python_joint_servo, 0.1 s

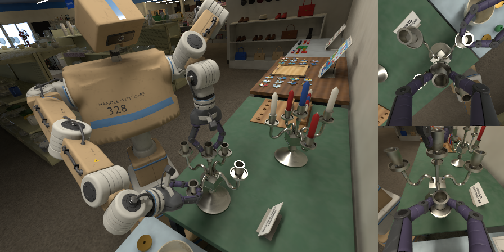R joints 85 -10 -122 18 -16 78 153, 480 57 180, -31 78 -54, 93 37 0, 24, tips 0 -22 146, 0 19 146. L joints 133 7 -129 89 -58 41 -115, 427 155 262, 0 -1 -100, -26 -97 0, 32, tips 0 25 146, 0 -24 146. Torso joints 486. Base. Camera 833 -74 637, -78 33 -53, 45 88 -12
right.servo_j([1.483, -0.171, -2.132, 0.317, -0.275, 1.359, 2.667])
right.gripper.move(0.024)
right.move_thumb(0.000, -0.022, 0.146)
right.move_index(0.000, 0.019, 0.146)
left.servo_j([2.324, 0.129, -2.251, 1.561, -1.004, 0.720, -2.009])
left.gripper.move(0.032)
left.move_thumb(0.000, 0.025, 0.146)
left.move_index(0.000, -0.024, 0.146)
torso.move(0.486)
base.move(0.000, 0.000, 0.000)

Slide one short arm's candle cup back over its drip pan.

right.servo_j([1.482, -0.172, -2.134, 0.314, -0.272, 1.361, 2.669])
right.gripper.move(0.009)
right.move_thumb(0.000, -0.013, 0.143)
right.move_index(0.000, 0.008, 0.143)
left.servo_j([2.324, 0.133, -2.250, 1.567, -1.004, 0.717, -2.007])
left.move_thumb(0.000, 0.024, 0.145)
left.move_index(0.000, -0.022, 0.146)
